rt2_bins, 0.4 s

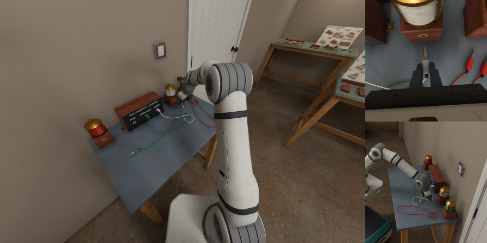R 695 212 58, 25 30 -92, 76 -65 0, 14. Base. Camera 5 156 564, 71 5 -70, 7 -100 0

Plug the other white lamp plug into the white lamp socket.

0 134 137 128 128 128 128 255 128 128 128
